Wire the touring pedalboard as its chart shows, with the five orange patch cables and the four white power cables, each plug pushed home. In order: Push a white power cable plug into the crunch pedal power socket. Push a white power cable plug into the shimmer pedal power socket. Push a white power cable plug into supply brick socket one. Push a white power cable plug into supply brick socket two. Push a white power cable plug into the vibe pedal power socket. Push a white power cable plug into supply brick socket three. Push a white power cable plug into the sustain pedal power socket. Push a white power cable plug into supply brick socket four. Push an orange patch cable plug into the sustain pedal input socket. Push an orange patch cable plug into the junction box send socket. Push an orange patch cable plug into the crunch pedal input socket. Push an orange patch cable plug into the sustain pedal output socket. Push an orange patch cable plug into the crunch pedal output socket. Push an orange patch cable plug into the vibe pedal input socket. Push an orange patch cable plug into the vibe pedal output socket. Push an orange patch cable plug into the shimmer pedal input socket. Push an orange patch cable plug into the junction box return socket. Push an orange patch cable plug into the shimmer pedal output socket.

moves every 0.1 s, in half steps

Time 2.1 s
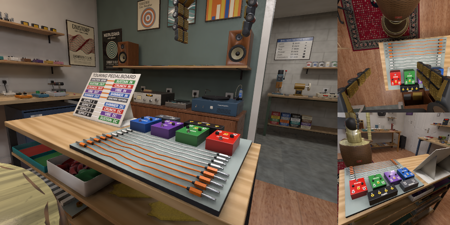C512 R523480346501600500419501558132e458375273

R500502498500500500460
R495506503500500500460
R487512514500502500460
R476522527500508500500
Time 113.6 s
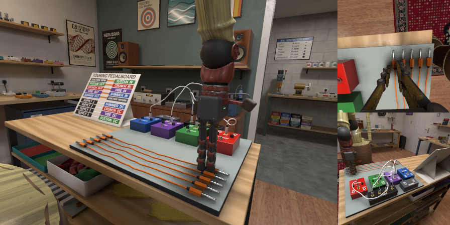C512 R531556353500600501444500417018e492399310

R502514500500500500500
hold
hold
hold
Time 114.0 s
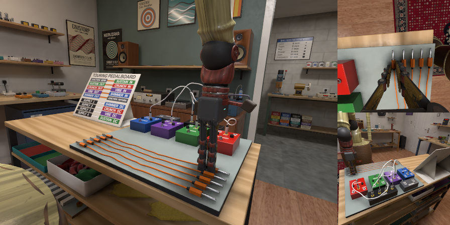C512 R531556353500600501444500417015e493399311

hold
hold
hold
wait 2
R499490496
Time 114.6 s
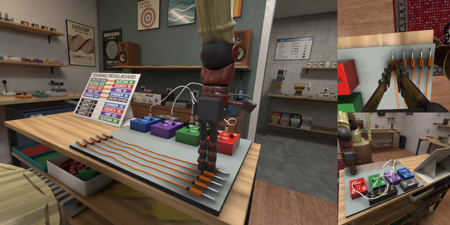C512 R531556353500600501444500417012e493399311

R499468496
R499442496502502500500
R494428501504506499500
R482426525514516498500
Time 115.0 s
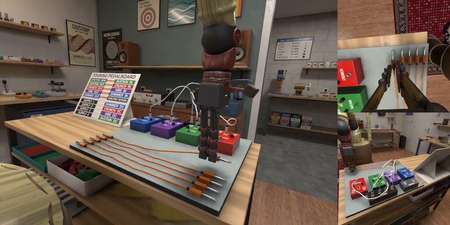C512 R531545353501600502442502419012e487393305

R470434551525528500500
R460450570533534500500
R456462579538538503500e467478484
R459474583539538507500e476488494
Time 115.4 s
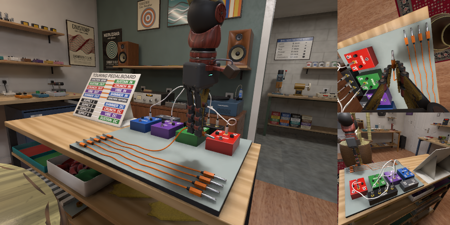C512 R524534364504598520427516433012e478386299

R470478584539538508500e481498499
R486482584540536510500
R505478585540534512500
R527478582541534514500
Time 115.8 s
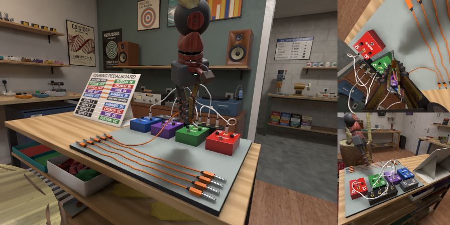C512 R519529385507588547410526465012e474388299

R545482579541534516500
R560486573542532518500
R567488569542530520500
R567492567541528523500
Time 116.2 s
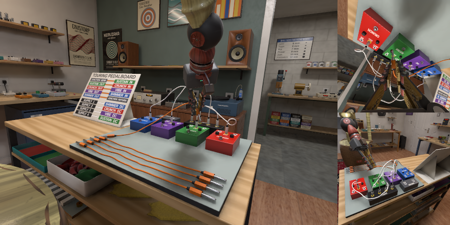C512 R530526401510572568402518494012e478400299

R560498565541526523500
R545508563537522522500
R529518557529518517500
R515528542517510510500
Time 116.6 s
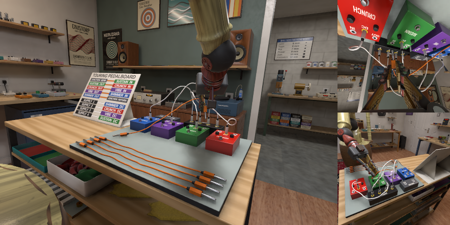C512 R540527415511556582401501512012e484413304

R505534526509504504500
R501528510
R500520500
R501510498
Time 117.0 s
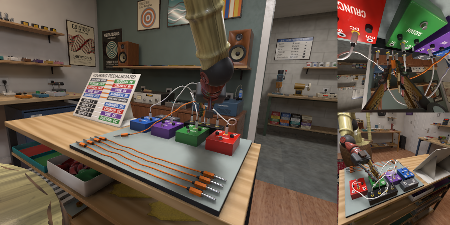C512 R541533419512552584401499514012e486419307

R501508496
hold
R500502498
hold
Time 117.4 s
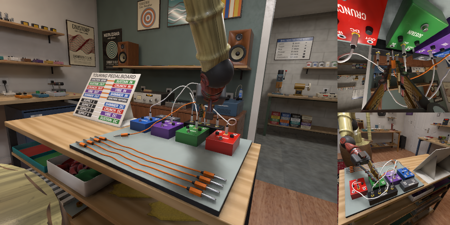C512 R541534419512552584401499514012e486420307

hold
R500506500
R502512501
R502514501
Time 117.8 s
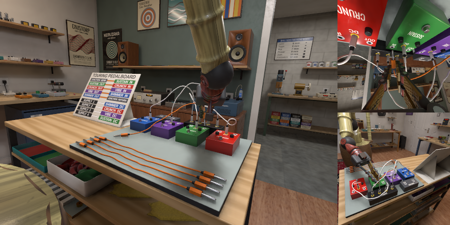C512 R541535420512553584401499514012e487421308

R502512500
R499512496
R499512496
R500510498
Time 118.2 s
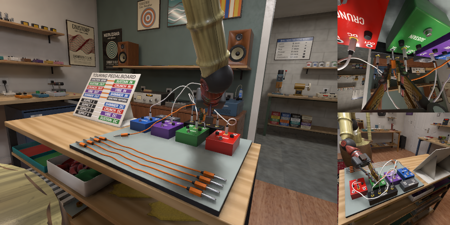C512 R541537420512552584401499514012e488423308

R501510496
R499512488
R499510480
R498504476
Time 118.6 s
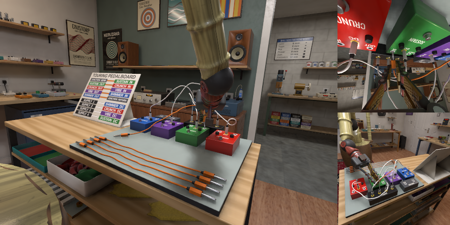C512 R541538418512552585401499514013e488423308

R496502468
R495504466
R496508468
R498508478
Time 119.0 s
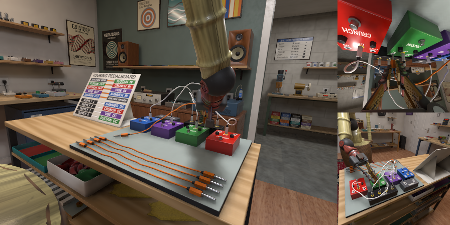C512 R540538413512552585401499514013e487422305

R499506488
R499506496
R500508500
R500506500
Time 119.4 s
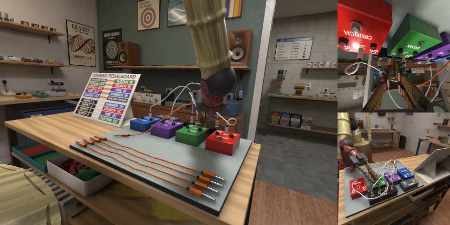C512 R540539413512552584401499514012e487422305

hold
hold
hold
R500510498
R499520496
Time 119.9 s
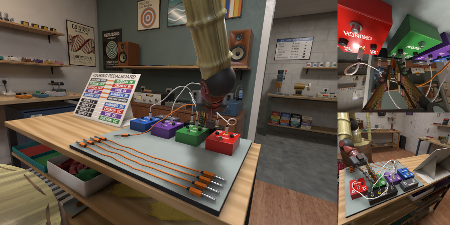C512 R540539413512553584401499514012e487422305

R499526496
R499528496
R499534496
R499536496
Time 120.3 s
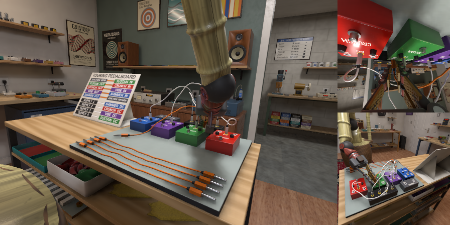C512 R540543413512552585401499514012e488425306

R499528496
R499522494
R499516494
R499506494
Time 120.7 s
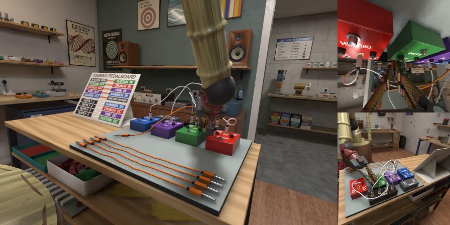C512 R541543413512551585401499514012e489426306

R499502494
R497498495
hold
hold
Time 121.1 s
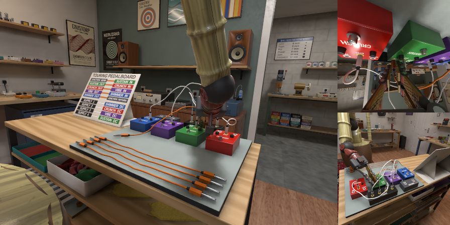C512 R541543413512552584401499514012e488425306

R499498494500500500514
R499498494500500500506
hold
hold
R499498496498500500500
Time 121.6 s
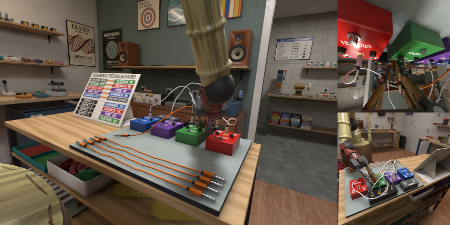C512 R540543412512552585401499514017e488425306

R500500498
R498496492
R497488480
R495474464
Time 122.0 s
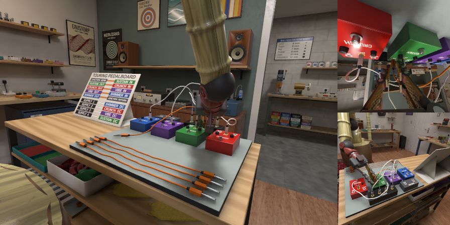C512 R540542411512553584401499515018e487423304

R493464448
R484460444499502504506
R469464450493504514500
R457476468486508524500
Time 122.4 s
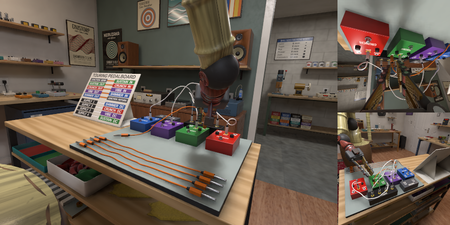C512 R536534400511555583401495516019e482414296

R451490486480512536500
R448502499476516541500
R448506505474520542500
R444506508471522539500
